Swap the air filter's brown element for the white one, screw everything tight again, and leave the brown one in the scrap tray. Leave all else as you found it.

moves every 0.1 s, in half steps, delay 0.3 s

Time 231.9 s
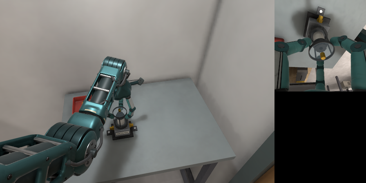C545 R481646367498598482494482402047t500470651i528516652m471516652e465585296

Rt500508497i488493496m512494496
Rt500499500i500500501m500500501
R499500496500498500500t500499500i501500500m499500500
Rt500499500i501501500m499501500
R501500496500496500500t500499499i501501499m499501499
R500500498500488500500t500495500i504502500m496502500
R498500498498450500500t500494500m496502500
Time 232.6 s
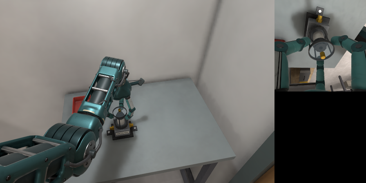C545 R481646367498598482492482402052t500467652i531518653m470517652e465585296

R498500500498408498500t500494501
R498498500500384500500t500497501
R498498500502380500500
R498500500502378502500
R500500500500378502500
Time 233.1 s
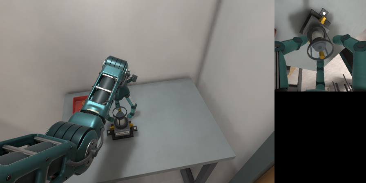C545 R480646367508598483545481413063t500459652i534520652m466520652e466584298

R500498500500378500500
R500498498500380500500
R500500498500380500500
R500500498498380500500
R500498498498380500500
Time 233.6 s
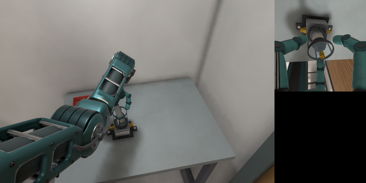C545 R480646367519598500598481500063t500459652i534520652m466520652e469577304

R500498498500380500500
R500500498500378500500
R500500498498378500500
R502498500498380500500
R502498502500380500500
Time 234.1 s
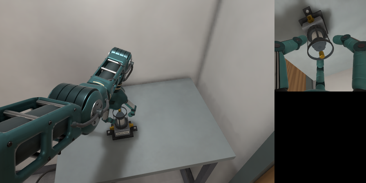C545 R481646367511598516556481581063t500459652i534520652m466520652e469570310

R500500500500378500500
R500500500500380498500
R500500500500380498500
R500500502500380498500
R500500502500380498500
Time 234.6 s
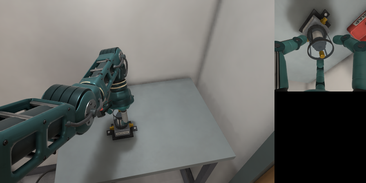C545 R481646367490598516445481581063t500459652i534520652m466520652e464573309

R500500502500378498500
R500500502500378500500
R500500502500378500500
R500500500500380500500
R500500500502388498500
